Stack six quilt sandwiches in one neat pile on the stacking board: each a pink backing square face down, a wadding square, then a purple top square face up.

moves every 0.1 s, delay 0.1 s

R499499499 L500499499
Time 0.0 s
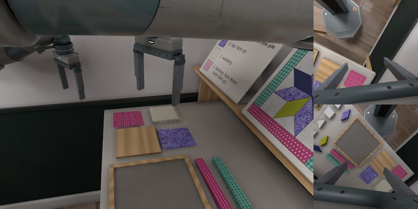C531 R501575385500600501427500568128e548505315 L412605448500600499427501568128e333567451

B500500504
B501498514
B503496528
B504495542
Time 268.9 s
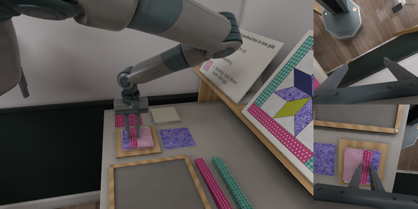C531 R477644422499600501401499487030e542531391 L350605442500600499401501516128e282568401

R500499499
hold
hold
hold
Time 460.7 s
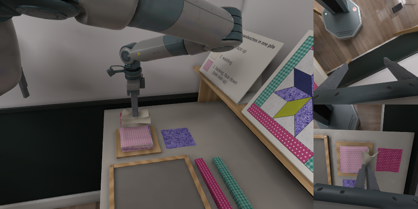C531 R478627435501600498493502600007e543528392 L350605442500600499401501516128e282568401

R501511472491501500500
R501510473489501499500
R502511475489500499500
R501510478489500499500
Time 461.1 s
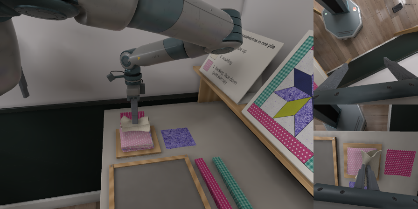C531 R479631427502599488494512599007e543529392 L350605442500600499401501516128e282568401

R501509482490500499500
R501508486492500499500
hold
R500502494497500500500
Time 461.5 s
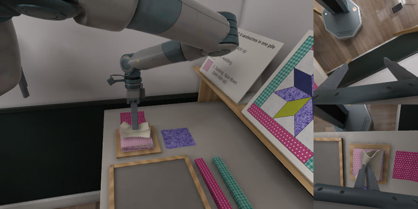C531 R479634423503598479494521598007e541531393 L349605442500600499401501516128e282568401

R500500497
hold
hold
R500502499
R501505500501499501500
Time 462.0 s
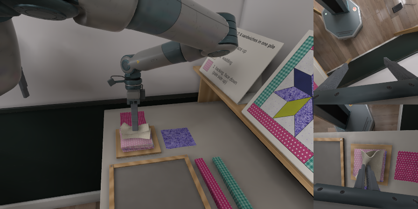C531 R479634422503597478494522597007e541531393 L350605442500600499401501516128e282568401

R500508501502499501500
R500509501504499501500
R500510501507500500500
R501509500510500500500
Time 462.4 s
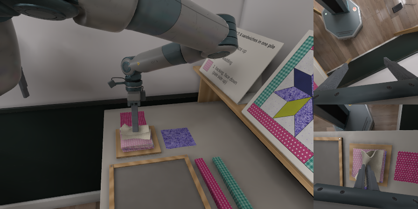C531 R479637422502598480493520598007e541533392 L350605442500600499401501516128e282568401

R501508498512500501500
R501507497512500501500
R500504497510500501500
hold
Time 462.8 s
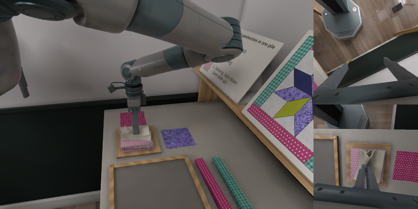C531 R479639422501600492493508599007e544534387 L350604442500600499401501516128e282568401

hold
hold
hold
hold
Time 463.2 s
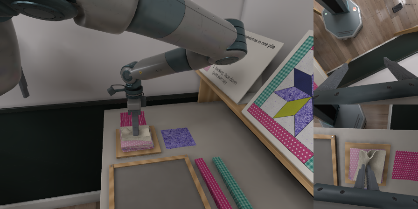C531 R479640422501600496493504600007e545534386 L349605442500600499401501516128e282568401

R500499499503500500500
R500499499505500500500
R500499499505500500500
R500499499
hold
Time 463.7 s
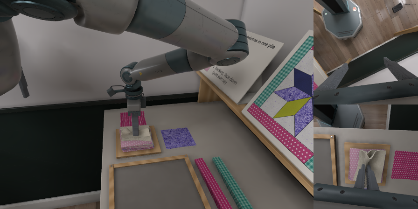C531 R479640422501600500493500600007e546535384 L350604442500600499401501516128e282568401

hold
hold
hold
R500500499
hold
hold
R500499499
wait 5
R500499498500500500506
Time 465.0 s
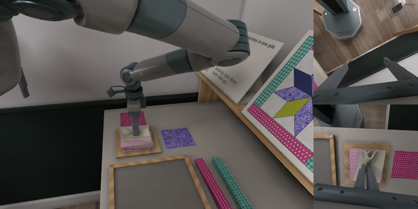C531 R479640422501600500493500600007e546535384 L350605442500600499401501516128e282568401

R500499497500500500505
R500499496
R500500496501500500503
hold
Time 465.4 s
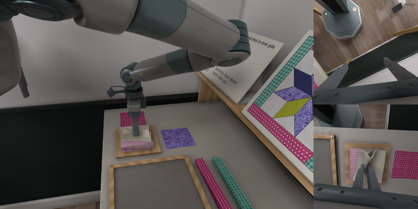C531 R480640421501600500493500600016e546535384 L350605442500600499401501516128e282568401

R500500497500500500503
R500500497
R500500497500500500504
R500499496
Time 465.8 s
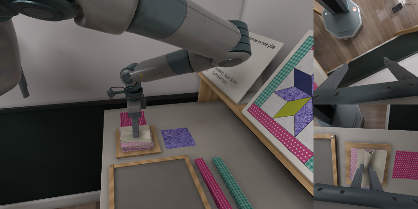C531 R480640421501600500493500600023e547535383 L350605442500600499401501516128e282568401

R500499496500500500503
R500499496
R500499496500500500504
R500500496
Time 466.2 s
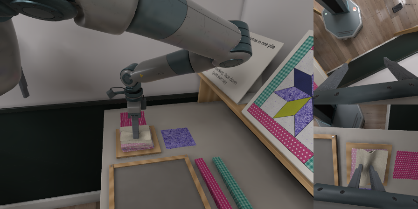C531 R480640420501600500493500600030e547535383 L350605442500600499401501516128e282568401

R500500496500500500503
hold
R500499497500500500504
R500499497
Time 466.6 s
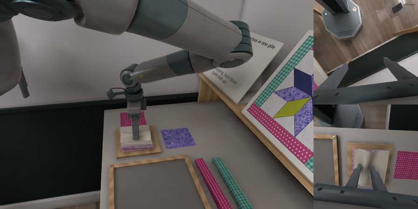C531 R480640419501600500493500600037e547535382 L350605442500600499401501516128e282568401

R500499496
R500499497
hold
hold
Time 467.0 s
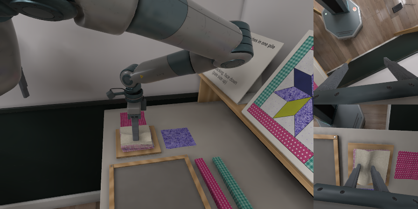C531 R480640418501600500493500600037e547535382 L350605442500600499401501516128e282568401

R500499499500500500505
hold
R500499499500500500497
hold
hold
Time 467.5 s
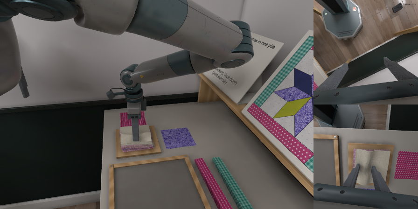C531 R480640418501600500493500600039e547535382 L350605442500600499401501516128e282568401

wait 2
R500499499501498500500
R500500498501497500506
R500500497
R500500497500499500509
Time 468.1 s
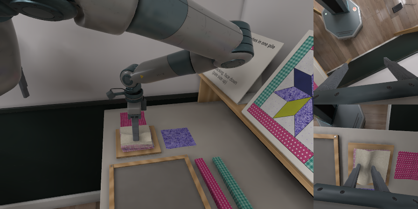C531 R480640418501600501491499600045e548535382 L350605442500600499401501516128e282568401

R500500497
R500501497500500500504
R500501497
R499501497
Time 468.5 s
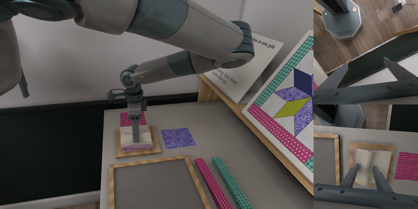C531 R480640417501600501490499600052e548535381 L350605442500600499401501516128e282568401

hold
hold
R500499499
R500499499500500500505
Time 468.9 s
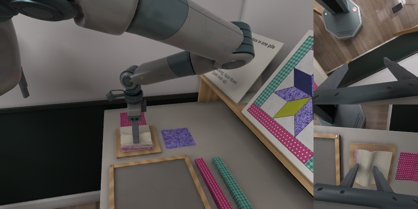C531 R480641417501600501490499600052e548535381 L350605442500600499401501516128e282568401

hold
R500499499500500500497
hold
hold
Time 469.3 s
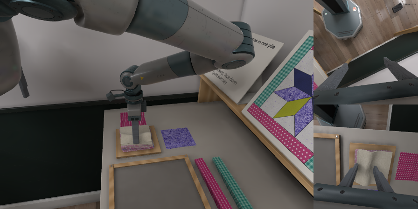C531 R480641417501600501490499600054e548535381 L350605442500600499401501516128e282568401

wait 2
R500498500500499500500
R500496501500498500493
R499495502
R499495503500499500493
R498497503
R499499503
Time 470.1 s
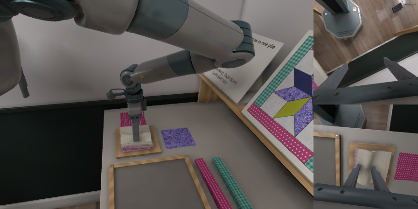C531 R480639418501600501489499599040e548535382 L350605442500600499401501516128e282568401

R500501502
R500502501
R500502500
hold
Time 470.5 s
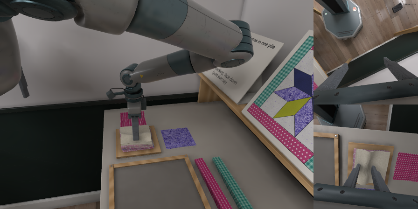C531 R480640419501600501489499599040e547535382 L350605442500600499401501516128e282568401

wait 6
R500500499
hold
hold
R499500498
R499501498
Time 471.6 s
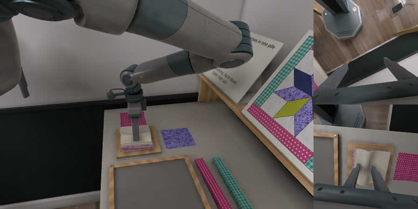C531 R480640419501600501489499599040e547535382 L350605442500600499401501516128e282568401

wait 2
R500500499
hold
R500500499
hold
R500501500
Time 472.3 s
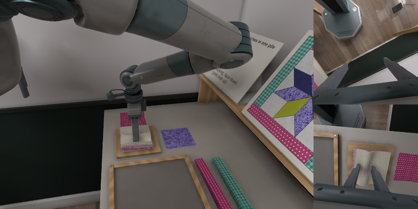C531 R480641419501600501489499599040e547535382 L350605442500600499401501516128e282568401

hold
hold
hold
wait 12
R500500498500500500505
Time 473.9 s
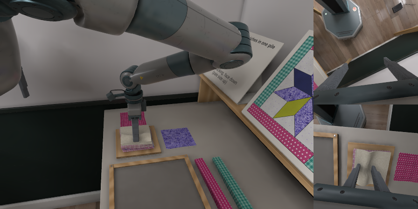C531 R480641419501600501489499599040e547536382 L350605442500600499401501516128e282568401

hold
R500500497
R500500497499500500503
hold
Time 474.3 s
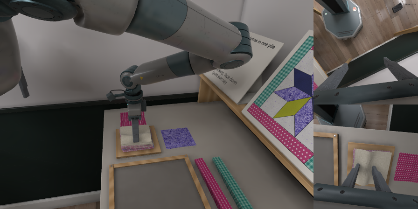C531 R480641418501600501489499599048e547536382 L350605442500600499401501516128e282568401

R500500498500500500503
R500500498
R500500498500500500503
R500500497
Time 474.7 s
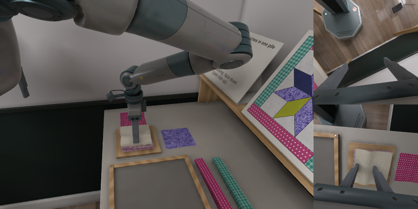C531 R480641418501600500489500599053e547536382 L350605442500600499401501516128e282568401

hold
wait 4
R500499498501500500490
R500499498501500500490
R500499499501500500490
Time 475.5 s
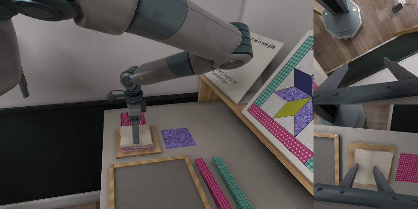C531 R480641417501600500489500599044e547536381 L350605442500600499401501516128e282568401

R500499499500500500503
hold
R500500500500500500490
R499500500500500500490
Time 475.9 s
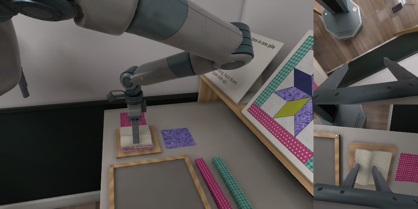C531 R480641417500600501489499599047e547536381 L350605442500600499401501516128e282568401

R499500500500500500490
hold
R500499499
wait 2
R500500499500500500504
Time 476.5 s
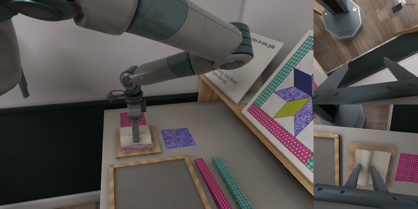C531 R480641417501600500489500599037e547536382 L350605442500600499401501516128e282568401

hold
hold
R500499499500500500497
hold
R500499499500500500506
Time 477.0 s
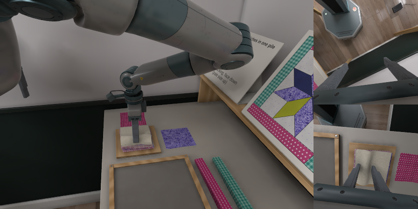C531 R480641417500600500489500599038e547536382 L350605442500600499401501516128e282568401

R499500499
hold
hold
R500500499501500500505
